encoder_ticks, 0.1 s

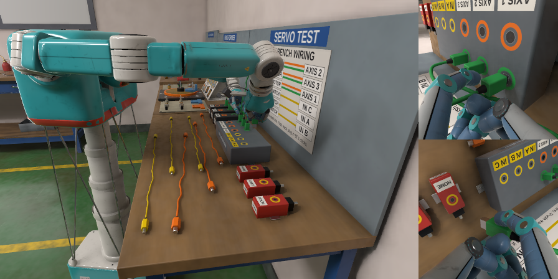R joints 84 39 -74 42 122 -78 -24, 626 -189 1025, 0 52 -85, 76 55 34, 0, tips 0 26 79, 18 0 126, 0 19 126, 15 0 93. L joints 60 49 -62 63 127 -55 -27, 597 208 930, 18 -75 -64, -81 26 -53, 0, tips 0 -26 78, 21 0 125, 0 -22 125, 15 0 93. Torso joints 481. Base. Camera 547 -887 1256, -8 92 -39, 100 9 0
3004,2492,1202,2530,3438,1159,1775,0,0,26,79,18,0,126,0,19,126,15,0,93,2730,2608,1339,2764,3490,1426,1746,0,0,-26,78,21,0,125,0,-22,125,15,0,93,481,0,0,2048

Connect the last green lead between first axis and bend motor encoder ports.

3004,2492,1202,2530,3438,1159,1775,0,0,23,84,6,0,121,0,6,121,19,0,83,2730,2608,1339,2764,3490,1425,1746,0,0,-23,85,11,0,123,0,-13,124,18,0,84,481,0,0,2048
